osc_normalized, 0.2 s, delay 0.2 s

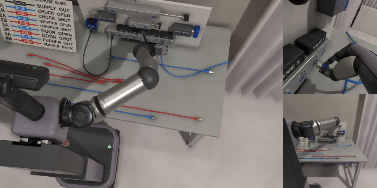R 536 -442 857, 56 -2 -83, -5 -100 0, 1, tips 15 29 104, 13 48 105, 6 38 53, -8 36 46. Base. Camera -178 -425 2281, 30 4 -95, 9 -100 -2

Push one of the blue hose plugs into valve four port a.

[0.010, -0.007, 0.004, 0.000, 0.000, 0.000, 1.00, 0.000, 0.000, 0.000, 0.000, -0.007, 0.000, 0.000, 0.000, 0.000, 0.000, 0.000, 0.000, 0.000, 0.000, 0.000]
